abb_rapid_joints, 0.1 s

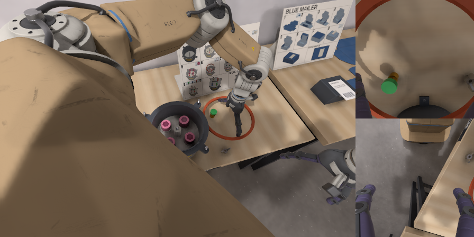R joints 92 5 -97 81 -84 2 76, 398 -94 208, 0 0 -100, 0 100 0, 126, tips 0 -74 146, 0 74 147. L joints 84 13 -124 65 -54 7 -143, 446 218 64, 1 0 -100, -34 -94 0, 126, tips 0 99 128, 0 -94 136. Torso joints 597. Base. Head 55 60. Camera 57 56 669, 28 41 -87, 82 -57 0
T_ROB_R: MoveAbsJ [91.9,4.9,-96.6,80.7,-83.9,2.4,75.8], vmax, fine, tool0;
T_ROB_R: g_MoveTo 126.1;
T_ROB_R: Set_thumb [0.0,-74.4,146.1];
T_ROB_R: Set_index [0.0,73.6,146.7];
T_ROB_L: MoveAbsJ [83.7,13.2,-123.9,65.5,-54.4,7.3,-143.2], vmax, fine, tool0;
T_ROB_L: g_MoveTo 126.1;
T_ROB_L: Set_thumb [0.0,99.0,127.6];
T_ROB_L: Set_index [0.0,-94.0,136.5];
Set_torso [596.9];
Set_base [0.0,0.0,0.0];
Set_head [55.0,59.9];

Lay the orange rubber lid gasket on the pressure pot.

T_ROB_L: MoveAbsJ [85.0,12.7,-123.7,65.1,-55.7,8.7,-143.3], vmax, fine, tool0;
T_ROB_L: Set_thumb [0.0,116.5,109.1];
T_ROB_L: Set_index [0.0,-112.8,112.6];
Set_base [0.1,0.0,0.0];
